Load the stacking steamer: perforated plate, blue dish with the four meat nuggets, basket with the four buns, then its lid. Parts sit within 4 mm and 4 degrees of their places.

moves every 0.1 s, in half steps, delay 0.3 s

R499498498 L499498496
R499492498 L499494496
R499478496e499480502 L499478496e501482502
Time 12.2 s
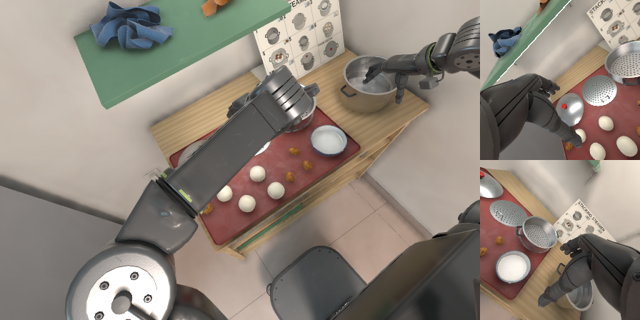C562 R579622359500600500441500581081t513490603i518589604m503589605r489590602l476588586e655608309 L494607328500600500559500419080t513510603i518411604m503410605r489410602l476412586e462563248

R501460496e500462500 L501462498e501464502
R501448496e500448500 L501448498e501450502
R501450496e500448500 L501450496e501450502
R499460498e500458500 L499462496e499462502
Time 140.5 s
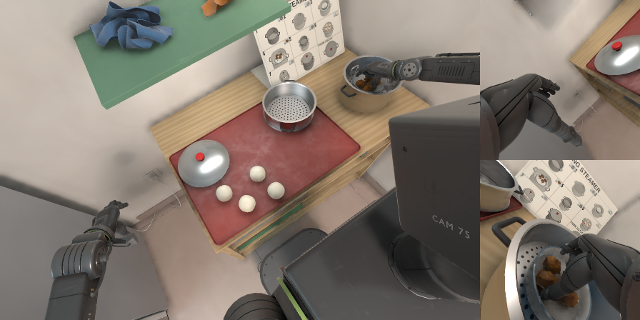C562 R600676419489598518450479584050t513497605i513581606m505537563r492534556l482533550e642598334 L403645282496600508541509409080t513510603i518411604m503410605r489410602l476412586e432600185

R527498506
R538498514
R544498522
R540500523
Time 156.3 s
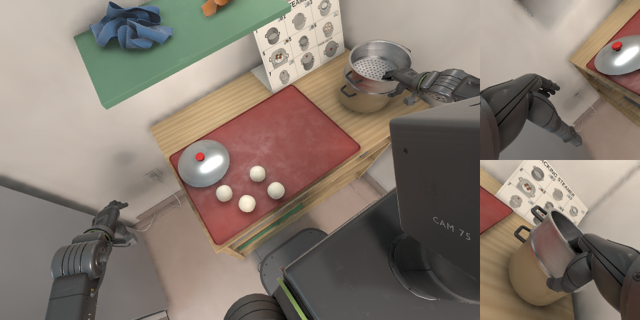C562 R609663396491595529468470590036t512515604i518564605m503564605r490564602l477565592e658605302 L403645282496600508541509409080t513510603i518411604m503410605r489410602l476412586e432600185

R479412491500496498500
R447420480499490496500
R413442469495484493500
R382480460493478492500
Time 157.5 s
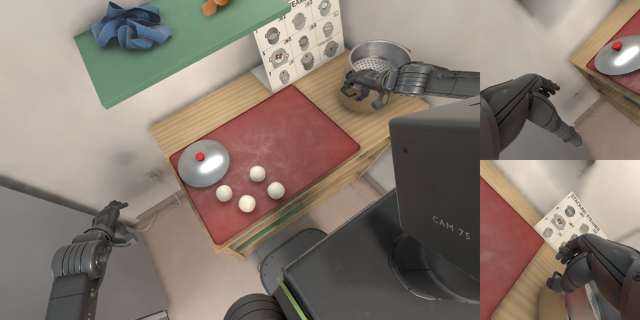C562 R568653381495597522441479578036t512515604i518564605m503564605r490564602l477565592e649597325 L403645282496600508541509409080t513510603i518411604m503410605r489410602l476412586e432600185

R369540425498470489500e370490609
R372538421498472489500e354496599
R372540419498472489500e344506585
R375540416501472488500
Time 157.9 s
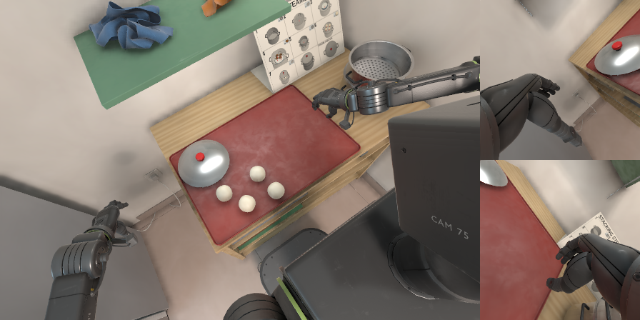C562 R544660370499598520427485567036t512515604i518564605m503564605r490564602l477565592e630594347 L403645282496600508541509409080t513510603i518411604m503410605r489410602l476412586e432600185

R378540412501470488500
R381538409500470490500e337524532
R384536411500472490500
R393534419502474490500
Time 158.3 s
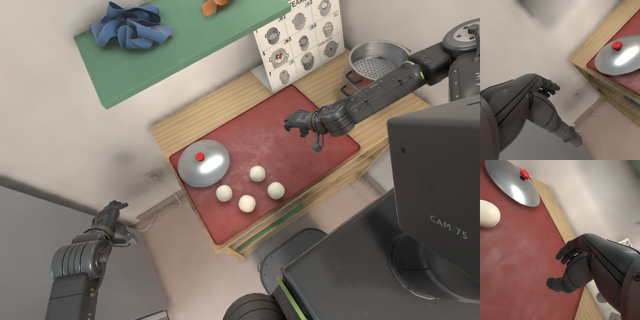C562 R521668356503598520416492553036t512515604i518564605m503564605r490564602l477565592e601597360 L403646282496600508541509409080t513510603i518411604m503410605r489410602l476412586e432600185

R405530428502476492500
R425524441503480495500e403518487
R446518456503486497500e427512486
R469510475502492498500
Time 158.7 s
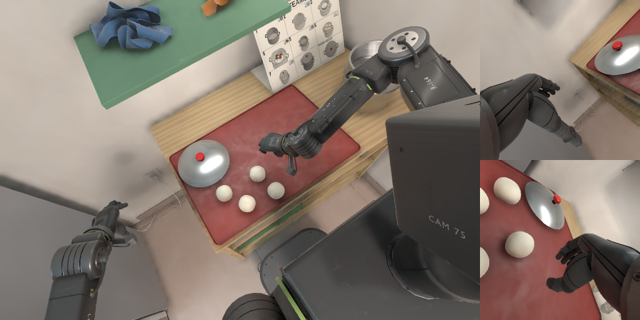C562 R501675340507597522408498539036t512515604i518564605m503564605r490564602l477565592e575601361 L403646282496600508541509409080t513510603i518411604m503410605r489410602l476412586e432600185

R488504489500496500500
hold
hold
R502498500
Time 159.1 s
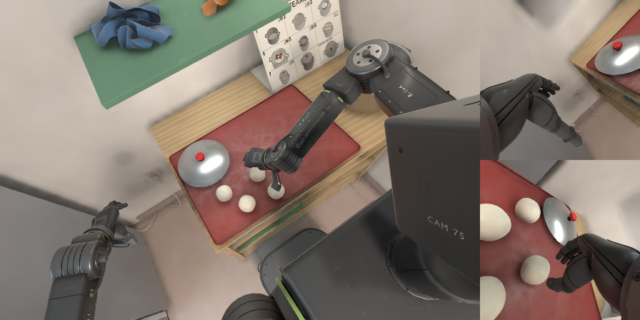C562 R491678333508597524405500531036t512515604i518564605m503564605r490564602l477565592e565603359 L403646282497600508541509409080t513510603i518411604m503410605r489410602l476412586e432600185

hold
Rt500499500i500501500
Rt500494501i501507501m500504500r500495498l500499500
Rt500485501i501517501m501513501r500481489l502487497
Rt500478500i502519500m502521501r501472472l504472485
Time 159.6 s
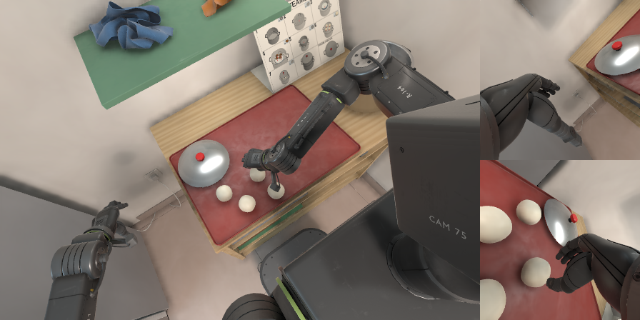C562 R491678333507597523405500531036t512515604i518564605m503564605r490564602l477565592e565603359 L403646282497600508541509409080t513510603i518411604m503410605r489410602l476412586e432600185

Rt501480498i502518498m502522500r502475461l505469467
Rr502489467l504481463
Rr501497480l502494475
Rm500502499l500500490
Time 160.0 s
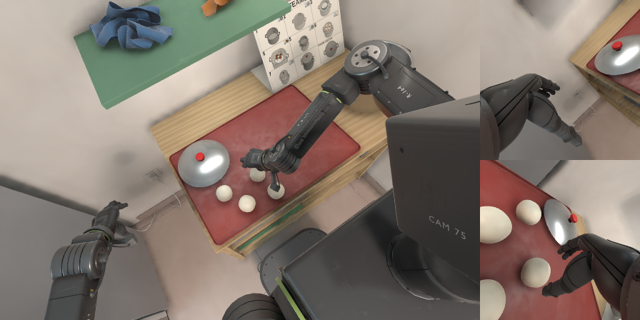C562 R491678333507597523405500531075t512495605i519584606m505583607r491536576l481538578e565603359 L403646282497600508541509409080t513510603i518411604m503410605r489410602l476412586e432600185

Rt500499500r500500496
Rr500500498l500500498
hold
hold
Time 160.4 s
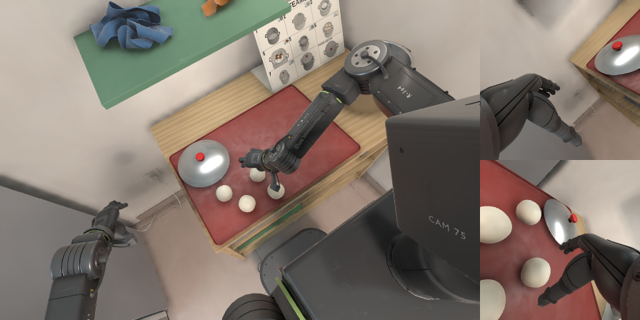C562 R491678333507597523405500531081t513489603i520589604m505590605r492534556l482532552e565603359 L403646282497600508541509409080t513510603i518411604m503410605r489410602l476412586e432600185

R502516500t500505501i500495501m500495500l500501499
R502532500
R502550500m500495500
R502556500t500506501i500498500m500498500l500500499
R502552502t500501500i499500500e493530492
R504542501i499500500
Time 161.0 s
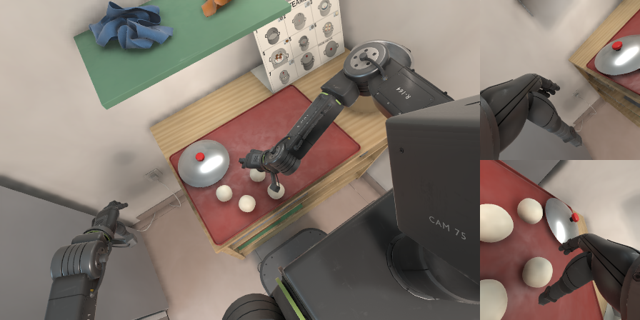C562 R491681333507597523405500531078t513494604i520584605m505585605r492534555l482533550e564607358 L403646282497600508541509409080t513510603i518411604m503410605r489410602l476412586e432600185

R502524498i500501500
hold
hold
hold
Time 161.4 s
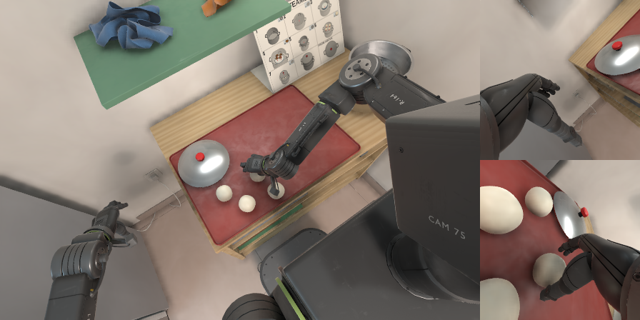C562 R491690334508597523405500531076t513496604i519584605m505584605r492534555l482533550e563611357 L403646282497600508541509409080t513510603i518411604m503410605r489410602l476412586e432600185

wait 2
R504500501
hold
R504500501
R504498501
hold
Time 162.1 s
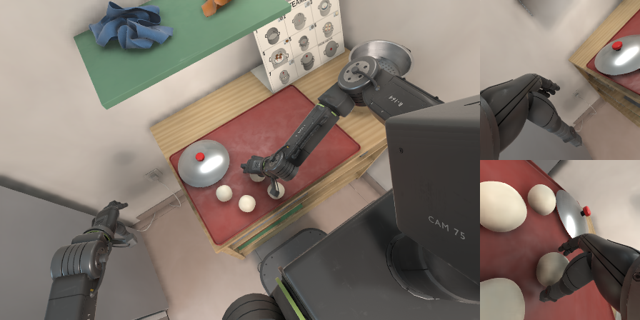C562 R491691334507597523405500531076t513495604i520584605m505584605r492534555l482533550e564612357 L403646282497600508541509409080t513510603i518411604m503410605r489410602l476412586e432600185

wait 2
Rt500506500i500495500m500495500
hold
Rm500495500
Rt499505500i500496500m500495500
Rt499506500i500496500m500495500
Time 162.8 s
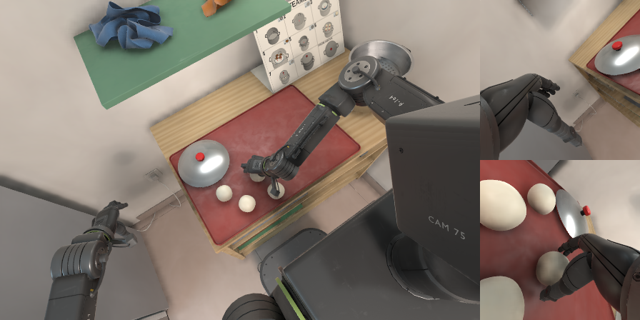C562 R491691334507597523405500531068t513500604i520580606m505581605r492534555l482533550e564612357 L403646282497600508541509409080t513510603i518411604m503410605r489410602l476412586e432600185

Rt500506500i500495500m500495500
Rt500505500i500496500m500495500
Rt500505500i500496500m500495500
Rt500505500i500495500m500495500
Rt500499500m501500500
